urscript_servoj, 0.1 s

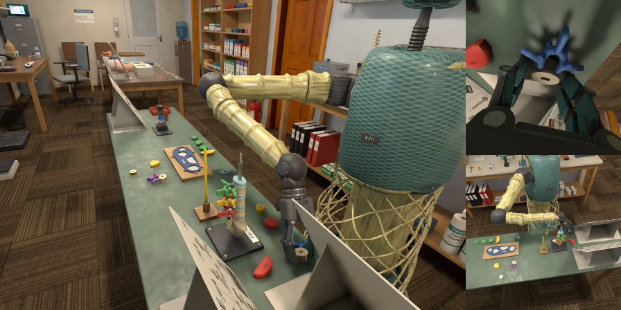R joints 91 36 71 124 62 44 -147, 610 76 772, 23 51 -83, -91 41 0, 59. Torso joints 554. Base. Camera 1103 365 1316, -57 -70 -44, -78 62 3
servoj([1.5914, 0.6316, 1.2396, 2.1589, 1.0859, 0.7687, -2.5675])
rq_move(121)
set_torso([0.554])
set_base([0.000, 0.000, 0.0000])

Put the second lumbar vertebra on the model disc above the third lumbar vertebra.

servoj([1.5914, 0.6319, 1.2391, 2.1583, 1.0865, 0.7678, -2.5683])
rq_move(174)
set_base([0.000, 0.000, 0.0002])
